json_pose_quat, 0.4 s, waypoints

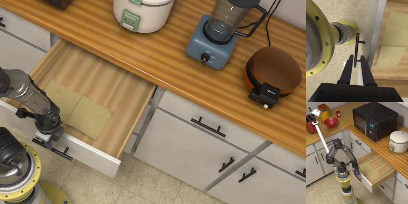R 142 -50 835, 5 -2 -100, 100 0 5, 22. Camera -218 -306 1871, 55 2 -84, 38 -89 23
{"arm": {"position": [0.142, -0.050, 0.835], "rotation": [0.024, 0.707, 0.707, 0.010], "gripper": 0.022}}

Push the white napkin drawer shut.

{"arm": {"position": [0.142, -0.050, 0.775], "rotation": [0.025, 0.706, 0.708, 0.010]}}
